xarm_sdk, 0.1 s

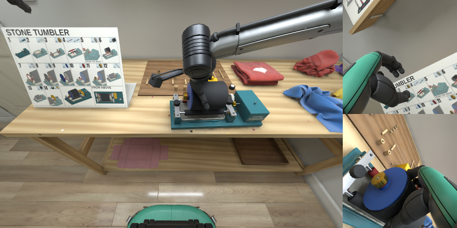R 521 -110 110, 2 -44 -90, 100 4 0, 96, tips 15 -17 121, 21 106 124, 4 100 125, -13 98 122, -28 98 106. L 574 335 352, 48 9 -87, -86 -15 -49, 38, tips 15 -20 125, 24 -73 125, 6 -73 125, -10 -40 66, -21 -39 59. Base. Head 0 34. Camera 200 0 375, 65 0 -76, 0 -100 0
right.set_servo_cartesian([520.9, -110.3, 109.8, -180.0, 25.8, 92.4])
right.set_gripper_position(850)
right.move_thumb(14.5, -16.5, 121.3)
right.move_index(21.2, 106.2, 124.0)
right.move_middle(4.2, 99.7, 125.4)
right.move_ring(-12.8, 97.9, 122.4)
right.move_little(-27.8, 97.9, 105.5)
left.set_servo_cartesian([573.8, 335.5, 352.4, -150.6, 0.4, -79.7])
left.set_gripper_position(337)
left.move_thumb(14.8, -20.3, 124.7)
left.move_index(23.7, -73.4, 125.1)
left.move_middle(6.2, -73.3, 125.3)
left.move_ring(-9.5, -40.2, 66.4)
left.move_little(-21.0, -38.8, 59.2)
base.move(0.0, 0.0, 0.0)
head.move(0.1, 34.4)

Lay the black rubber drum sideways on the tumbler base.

right.set_servo_cartesian([520.1, -110.3, 108.8, -180.0, 25.9, 92.4])
right.move_thumb(15.0, -16.0, 121.8)
right.move_index(21.2, 107.9, 123.2)
right.move_middle(4.2, 101.2, 125.4)
right.move_ring(-12.8, 101.0, 122.4)
right.move_little(-27.8, 100.9, 104.5)
left.set_servo_cartesian([573.7, 335.6, 352.6, -150.6, 0.4, -79.7])
left.set_gripper_position(335)
left.move_thumb(14.7, -20.4, 124.7)
left.move_middle(6.2, -73.6, 125.3)
left.move_ring(-9.6, -40.3, 66.4)
left.move_little(-20.8, -38.8, 59.2)
